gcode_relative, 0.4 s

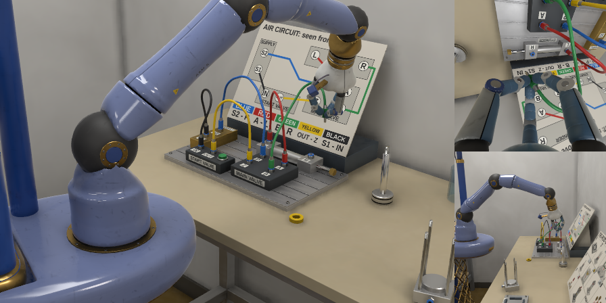R 660 166 193, 11 39 -92, 17 90 40, 7, tips 0 -8 144, 12 5 146, -11 6 146. Base. Camera -268 -1024 731, 44 80 -40, 87 -49 0

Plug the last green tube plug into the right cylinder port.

G91 G1 X9.0 Y42.5 Z-63.7 A7.5 B0.2 C8.6 S0.0
M100 (thumb) 0.0 -1.3 1.3
M100 (middle) -1.0 0.0 0.0
